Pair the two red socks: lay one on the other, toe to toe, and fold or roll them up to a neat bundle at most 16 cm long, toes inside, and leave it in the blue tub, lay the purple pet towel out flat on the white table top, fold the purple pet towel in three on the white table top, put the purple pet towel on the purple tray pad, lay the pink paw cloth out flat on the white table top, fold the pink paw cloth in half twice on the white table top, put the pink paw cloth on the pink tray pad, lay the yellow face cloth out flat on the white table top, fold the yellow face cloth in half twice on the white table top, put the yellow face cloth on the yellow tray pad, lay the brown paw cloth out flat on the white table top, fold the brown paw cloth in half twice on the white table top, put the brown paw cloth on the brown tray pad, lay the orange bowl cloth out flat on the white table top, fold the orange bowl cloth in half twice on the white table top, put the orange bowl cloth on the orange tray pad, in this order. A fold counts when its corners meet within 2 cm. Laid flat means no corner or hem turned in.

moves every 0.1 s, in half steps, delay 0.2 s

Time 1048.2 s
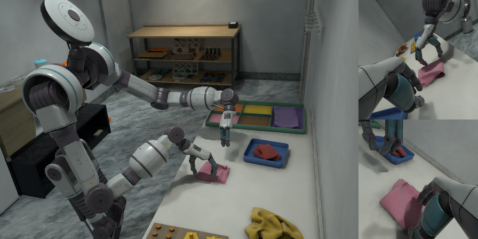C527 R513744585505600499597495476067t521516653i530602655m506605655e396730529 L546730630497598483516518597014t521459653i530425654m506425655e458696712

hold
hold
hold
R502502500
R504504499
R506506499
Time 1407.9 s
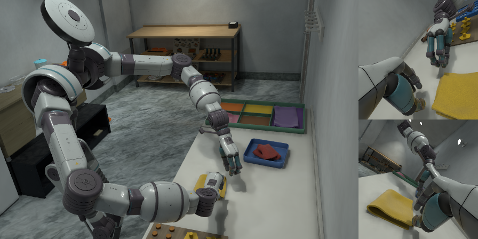C527 R525737540522582552532443576014t521541653i530575654m506575655e410666459 L546733568505598483462518591023t522462653i530420654m506418654e491643699

R485500507506502499500t500501500i500499500m500499500 L499508474476520490500t499502502i500502501m500504501
R483504509 L496512474474518492500t500499500i500501500m500501500
R484506511504502497500t500501500m500499500 L491514473473518495500t501490497i500507498m500503499
R484504515506502497500i500499500 L491516471473518497500t500499500i500502500m500502500
R484506515506502499500t500501500i500499500m500499500 L489518471473520497500t500497500i500502500m500501500
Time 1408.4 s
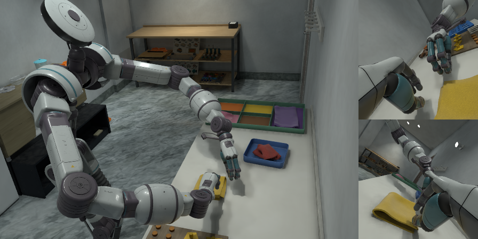C527 R521738542524580554532440574011t522542653i530574654m506574655e405668458 L545735560508592461480540589014t522458652i530425654m506423654e484666699

R486510515506502499500 L487520470473520495500t501491498i500505499m500503499
R488508514504502497500t500501500i500499500m500499500 L487522470473518495500t500501501i500501501m500502501
R488512514504502497500 L487526470475516496500t500501500i500499500m500501500e460574446
R494512513504502497500 L485530470479512498500t500497499i500503499m500502499
R496518511 L483536471490508500500t499502501i499500500m500501500
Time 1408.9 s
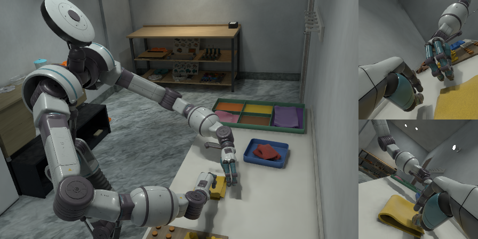C527 R518739546527578557532437570009t522543653i530572654m506573655e402672458 L542739552503580440496560580008t522455652i530428654m506426655e471692689

R497522509 L481542475t500498500i500502500m500501500
R499522504 L485530486t500493497i500505498m500503499
R498522502 L486524498t502484494i500511496m500506497
R498520500 Lt499504501i500497501m500500501
R500514500 Lt499508503
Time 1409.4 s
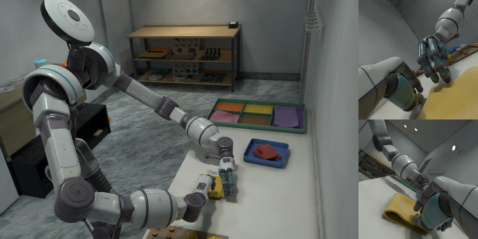C527 R517745548527577558532436570008t522544653i530572654m506572655e402675461 L538748547501577436499564577000t522448650i530433652m506430653e467699682

R502510500
R500508500 L500502500
R500506500t499499500
Rt499498500
R504504501
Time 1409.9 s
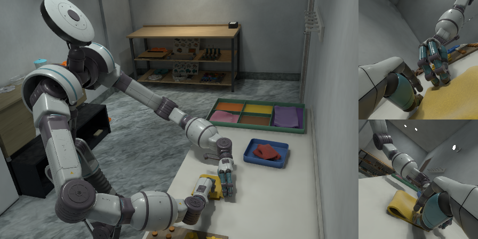C527 R517747548528577558532436570006t522546653i530572654m506572655e402677461 L538748547501577436499564577007t521456653i530428654m506428655e467699682

R506502499t499496501
R508502499
R508502497t499495501
R508502497t499495501
R508502497
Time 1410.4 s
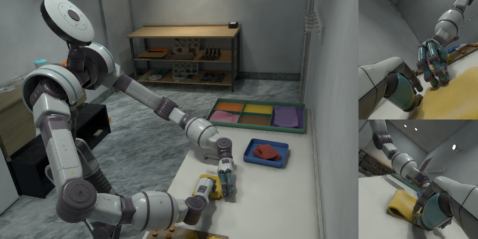C527 R518747548527577558532436570006t522546653i530572654m506572655e403677462 L538748547501577436499564577007t521456653i530428654m506428655e467699682

R508502497t498494501
R508502497
R508502499t498494502
R508502499
R506504497
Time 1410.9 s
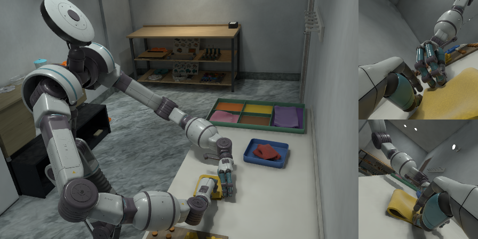C527 R520747547527577558532436570008t522544653i530572654m506572655e404677463 L538748547501577436499564577008t521456653i530428654m506428655e467699682

R504504497
Rt498495501
R502504500
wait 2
R502492500 L508498497
R502480498t497494501i500501500m500501500 L514496498t500502500i500499500m500499500
R499474492 L519482505
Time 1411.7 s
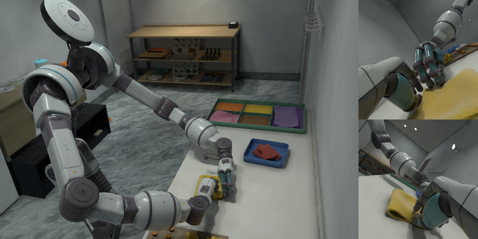C527 R521747547527577558532436570008t522544654i530572654m506572655e405677463 L538748547501577436499564577008t521456653i530428654m506428655e467699681

R496474487t500498500 L520472519i500498500m500498500e513480518
R495476483t502503499 L518462533504496501500t500502500m500498500
R497482480498498500500 L513462540509494503500i500498500m500498500
R499488480496498503500t501503499 L511466541517488503500
R503492481496496503500 L509476537525484506500t501501500i500498500m500498500
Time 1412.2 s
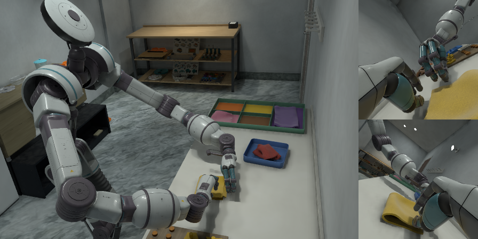C527 R520741544527577558532436570013t521540654i530573654m506573655e403673459 L542742551502578438497562578012t521458653i530426654m506426655e470693688

R507494483496496503500 L506480535527482505500m500499500e546400557
R509494484496496503500 L506482535527482505500t500502500m500498500
R511496484494498503500 L506484535530482507500m500499500
R512498486494496503500i500501500m500501500 L506486533530482507500i500499500m500499500
R514494485494496501500 L506486532530480507500m500499500e546378506
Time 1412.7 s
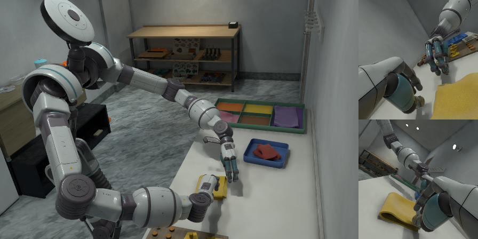C527 R521738539524579556532439573011t521542653i530573654m506573655e405669459 L545736562506590457482543588016t521460653i530424654m506424655e482668701

R516496487494496503500 L506488532530480507500t500501500i500498500
R517498491 L504490526530482507500m500499500e528416487
R519496493496498501500t500499500 L508486521528482507500t500502500i500498500m500498500
R517500495496496501500 L505492517528482509500t500502500
R518498499496496501500 L507492515528482511500t500502500i500498500m500498500
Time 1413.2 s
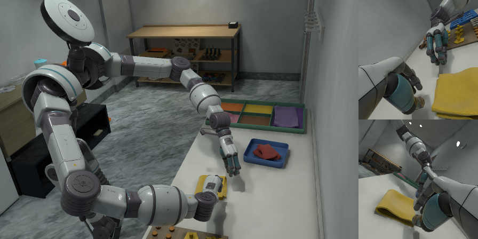C527 R525738536521582553530443576012t521542653i530574654m506574655e410667460 L546733571506598483465518592019t521462653i530422654m506422655e491643700

R520500499 L508494513529484513500t500503500i500498500m500498500e519458460
R522500500498498502500t500499500i500501500m500501500 L508494511529484515500m500498500
R524500500498496502500 L507494507527486516500t500503500i500498500m500497500
R523498502 L505494505525488514500i500498500
R519502503498498500500 L503500504520490511500i500498500m500498500
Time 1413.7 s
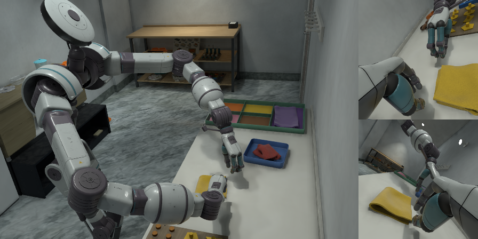C527 R530737536519583552529445578013t521541653i530574654m506575655e417666463 L547732576495600508451491586026t521465653i530419654m506419655e495633690

R513500504 L502500502516492507500
R508498501
hold
hold
L500500500
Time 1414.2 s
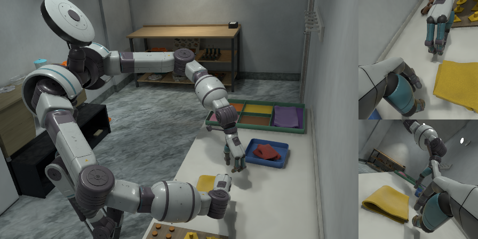C527 R534738536518584552528446579014t521541653i530575654m506575655e420666465 L548732577486597520446476581029t521466653i530417654m506417655e497631684

Rt500499500i500502500m500502500
R496500501502498498500t500498500
R490502502506496497500
R486504502512494498500t501496500i500504500m500504500
R483506505516492497500t501499500i500501500m500501500
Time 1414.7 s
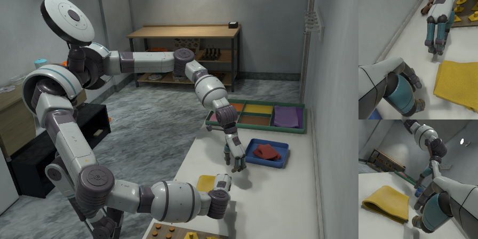C527 R533737536518583553526444579017t521539653i530577654m506577655e419667465 L548732577487597520446476581029t521466653i530417654m506417655e497631684

R481512509517490495500t500496500i500504500m500504500
R482518513517490495500t500499500i500501500m500501500
R486528515515492495500t500495500i500505500m500505500
R491532516513494496500t500493500i500507500m500507500
R497528517t500492500i500508500m500508500
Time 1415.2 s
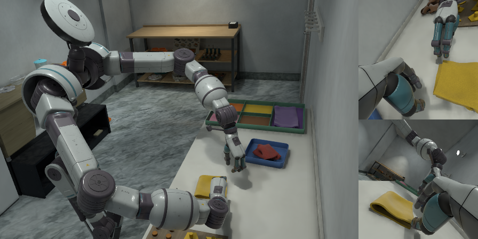C527 R529741539517574566518432571025t521535653i530581654m506581655e419675470 L548732577487597520446476581029t521466653i530417654m506417655e497631684

R500520514i500505500m500505500
R502508514
R503504516
R502500514
R502498510
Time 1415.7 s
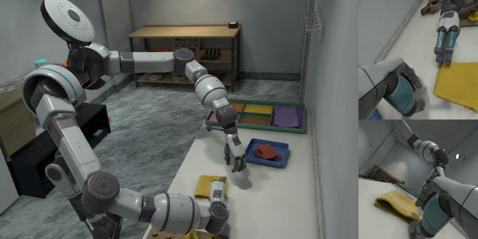C527 R529745543516571568516430569040t521528653i530588654m506588655e420679474 L548732577487597520446476581029t521466653i530417654m506417655e497631684

R501494508
R501492506
R501492506
R501492506
R501492508
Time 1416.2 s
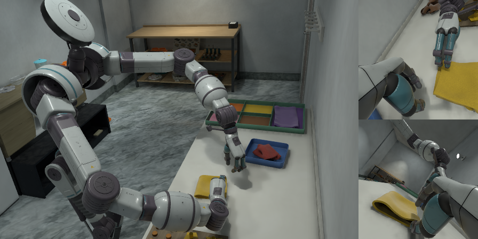C527 R529744545516571568516430569040t521528653i530588654m506588655e420679473 L548732577487597520446476581029t521466653i530417654m506417655e497631684

R502492510
R502494512
R502496512
R502498512
R502500512
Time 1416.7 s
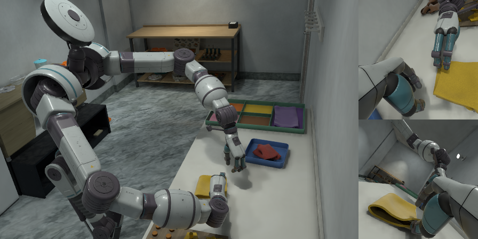C527 R529742548516571568516430569040t521528653i530588654m506588655e421678473 L548732577487597520446476581029t521466653i530417654m506417655e497631684

R502500510
R501500504
hold
hold
R498496502
R498490502t500501500i500499500m500499500
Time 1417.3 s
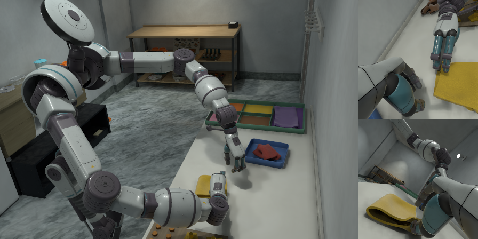C527 R530742550516571568516430569040t521528653i530588654m506588655e421679474 L548732577487597520446476581029t521466653i530417654m506417655e497631684

R498488502
R498490502t500502500m500498500
R498496500t500504500i500496500m500496500
R500498498t501506499m500498499
R499502494t500501500i500499500m500498500
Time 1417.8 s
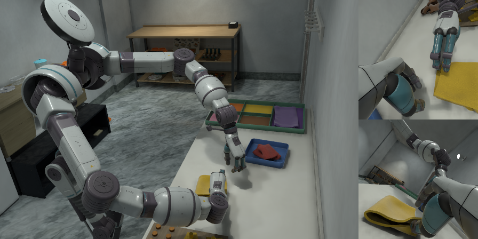C527 R529740550516571568516430569038t521529653i530587654m506587655e420678472 L548732577487597520446476581029t521466653i530417654m506417655e497631684

R499504494t500502500i500498500m500496500
R499506492t500504500i500495500m500493500
R499506492t500503500i500495500m500495500
R499508492t500504500i500495500m500495500
R499508494t500503500i500495500m500495500
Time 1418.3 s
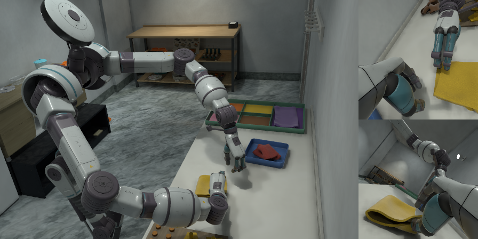C527 R529740549516571568516430569026t522534653i530581655m506580654e420678472 L548732577487597520446476581029t521466653i530417654m506417655e497631684

R499506496t500503500i500495500m500495500
R499504496t500503500i500495500m500495500
Rt500504500i500495500m500495500
Ri500495500m500495500
Rt500504500i500495500m500495500
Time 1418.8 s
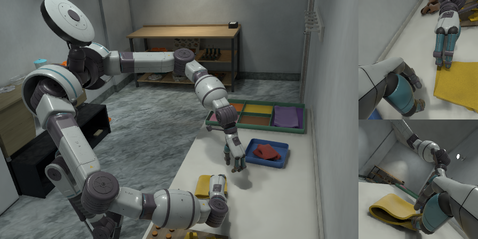C527 R529742547516571568516430569015t522538653i530574655m506573655e420678473 L548732577487597520446476581029t521466653i530417654m506417655e497631684

Rt499504500i500495500m500495500
Rt499504500i500494500m500495500
R500498500t500504500i500494500m500495500
R500490498t500504500i500494499m500494499
R499482496t500505500i500494499m500496500
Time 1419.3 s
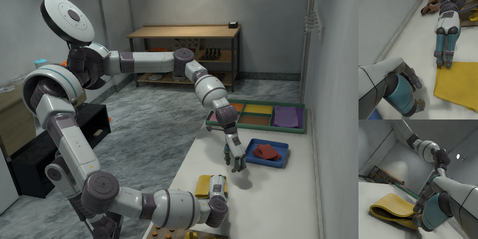C527 R529742547516571568516430569002t521544653i530567655m506565655e420678473 L548732577487597520446476581029t521466653i530417654m506417655e497631684

R499474496t500506500e500482488
R499472496t501513496i499490497m501496498
R500470498t503526490i498481492m501491495
R500476498t505536485i498475489m501487493
R500486500t505535485m501488494
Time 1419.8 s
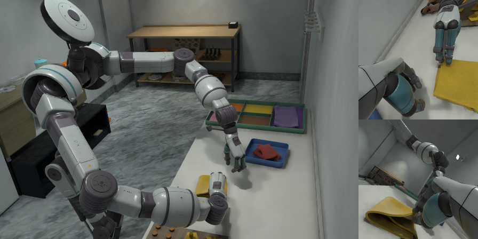C527 R529736546516571568516430570000t521545654i530564655m506562655e419674470 L548731577487597520446476581029t521466653i530417654m506417655e497631684

hold
hold
hold
hold
R502488500 L498496511496496501500
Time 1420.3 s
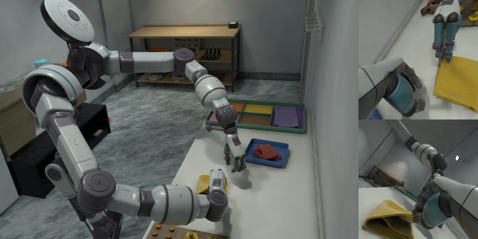C527 R529734546516571568516430569000t519547653i530560654m507559654e419674469 L548732577487597520446476581029t521466653i530417654m506417655e497631684

R502476502498498500500 L496494523492490499500t501501500i500499500
R503462504496498501500 L494490538486484500500
R503454508494498501500 L491488544480482501500t500502500i500499500m500499499
R505446507492498503500 L491488550478480502500m500499499e476502583
R505444507492498503500 L488486549476478502500i500499500m500498500
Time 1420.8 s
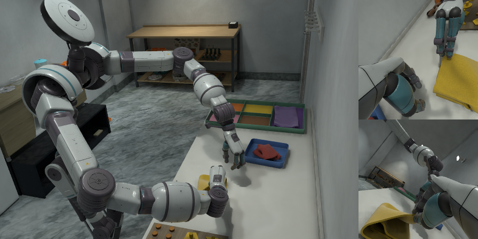C527 R529727547515573567516432571000t519547653i530560654m507559654e419670467 L547730583485598509438483577031t521467653i530416654m506417654e494632696

R507444507492498501500 L488486545476476502500
R507444505492498501500 L487488543476476502500t500501500i500499500
R509444507492496501500 L484488537476476502500
R509446506492496501500 L481490532476478502500i500499500
R510446508494496501500 L480488526474478503500
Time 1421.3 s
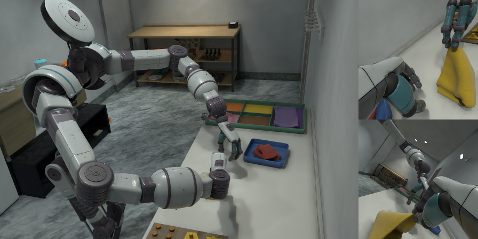C527 R531713548512578561515438577000t519547653i530560654m507559654e421660463 L543726593484598485423498564033t521469653i530415654m506415654e485634717

R509446507494498501500 L480490524474476503500
R512448508494498501500 L477490520476476502500
R512446508494496501500 L477490520476478502500t500501500i500499500m500499500
R512448508494496501500 L477492520476478502500e452542549
R512448508492496501500 L477494518476476500500t500502500m500499500
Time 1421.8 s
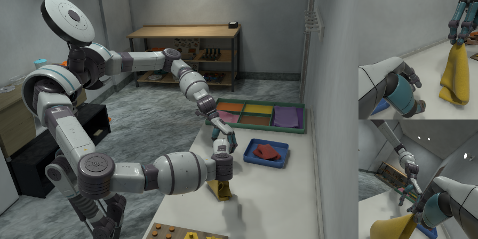C527 R533699550510582557514442580000t519547653i530560654m507559654e425651462 L538722598489591461412509546034t521469653i530414654m506415654e474643732

R514450508492496501500 L476492516474476501500m500499500
R514450508494496501500e521460506 L476494516474476503500m500499500
R514452508494498501500 L476494514476476502500
R513452506494498501500 L477492510476476500500
R511458506494496501500 L477496508476476500500
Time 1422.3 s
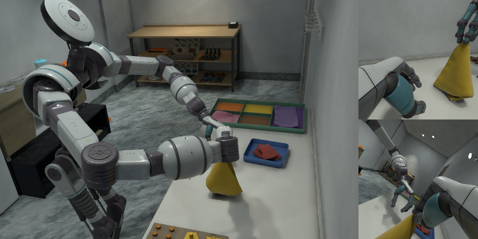C527 R537685552508585552512447584000t519547653i530560654m507559654e430641463 L532719602498580440404515523037t521471653i530414654m506413654e459657743

R513456506494496501500 L479496506476476500500i500499500
R513456506494496501500 L478494504474476501500
R511460504 L478496502474476503500e446562505
R511462504496498501500 L478498502476476502500
R511460504496498501500 L477496498476476500500t500501500m500499500
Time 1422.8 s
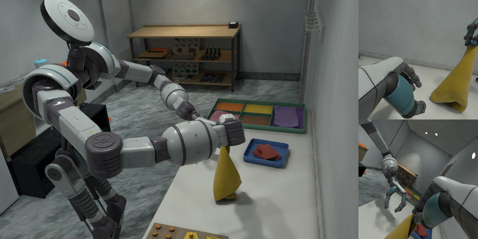C527 R540675554505587548510451587000t519547653i530560654m507559654e434634466 L527717603511565425401516499038t521471653i530413654m506413654e445673746

R509464506496496501500 L477498496476476500500
R509464505496496501500 L479498494476476500500
R511464504496498501500 L481496493476476500500e447572477
R511466504496498501500 L478498490474476503500
R509468505496496501500 L480498487474474503500
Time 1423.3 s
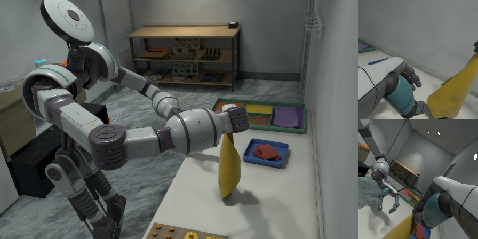C527 R542666555504589546508454589000t519547653i530560654m507559654e438630468 L522715603526550417403513478039t521472653i530413654m506412655e434687745

R511468504496496499500 L479498485476474500500i500499500e445576455
R509470503 L479498485478476500500
R509474503496498501500 L481500485480480501500
R506480501 L485502486482484501500
R504484501498498500500 L490500490486486500500
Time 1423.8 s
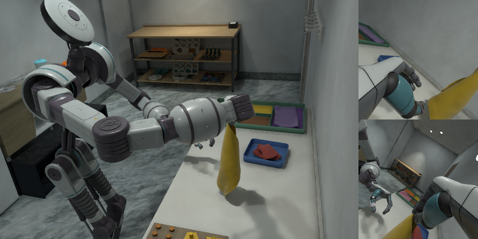C527 R545657555503590543506457590000t519547653i530560654m507559654e442624471 L517713599544531416411503454040t521472653i530412654m506412655e418707733

L493502493
R502498500
hold
hold
hold
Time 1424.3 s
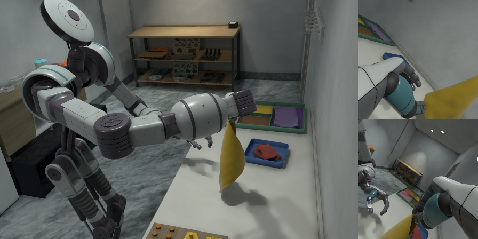C527 R545655555502591542505458591000t519547653i530560654m507559654e443622472 L516712598549526417414500449040t521472653i530412654m506412655e413713729

hold
hold
hold
hold
hold
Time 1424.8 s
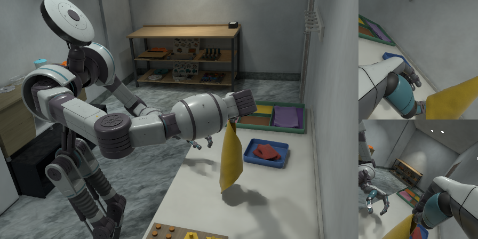C527 R545655556502591542505458591000t519547653i530560654m507559654e443622472 L516712598549526417414500449040t521472653i530412654m506412655e413713729

hold
hold
hold
hold
hold
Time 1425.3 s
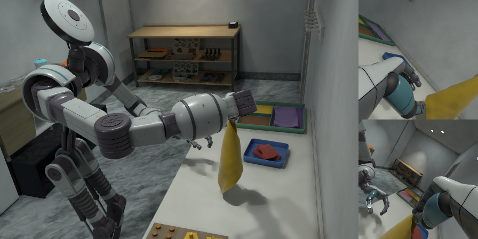C527 R545655556502591542505458591000t519547653i530560654m507559654e443622472 L516712598549526417414500449040t521472653i530412654m506412655e413713729

hold
hold
hold
hold
hold
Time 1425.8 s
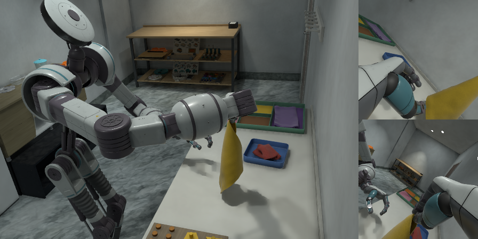C527 R545655556502591542505458591000t519547653i530560654m507559654e443622472 L516712598549526417414500449040t521472653i530412654m506412655e413713729

hold
hold
hold
hold
hold
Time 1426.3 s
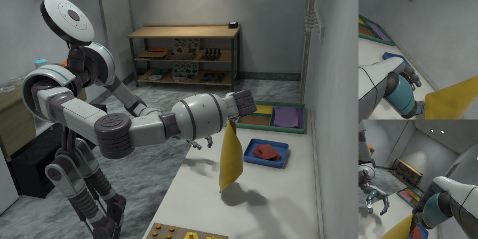C527 R545655556502591542505458591000t519547653i530560654m507559654e443622472 L516712598549526417414500449040t521472653i530412654m506412655e413713729

hold
hold
hold
hold
hold
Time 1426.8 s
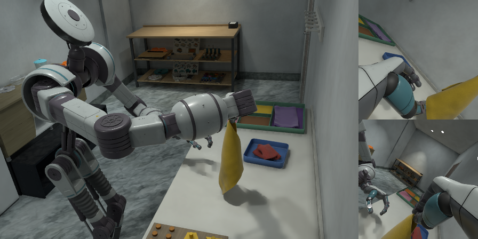C527 R545655556502591542505458591000t519547653i530560654m507559654e443622472 L516712598549526417414500449040t521472653i530412654m506412655e413713729

hold
hold
hold
hold
hold
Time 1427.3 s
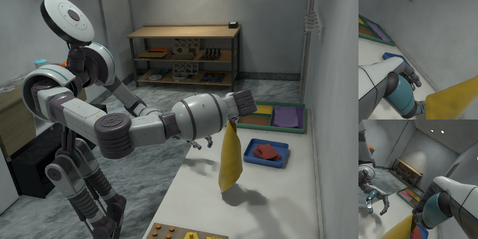C527 R545655556502591542505458591000t519547653i530560654m507559654e443622472 L516712598549526417414500449040t521472653i530412654m506412655e413713729

hold
hold
hold
hold
hold
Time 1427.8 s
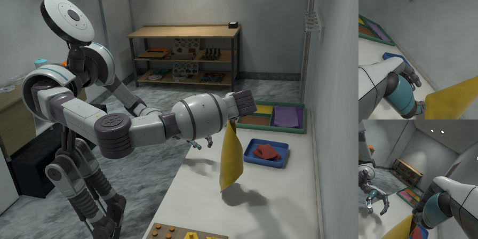C527 R545655556502591542505458591000t519547653i530560654m507559654e443622472 L516712598549526417414500449040t521472653i530412654m506412655e413713729

hold
hold
hold
hold
hold
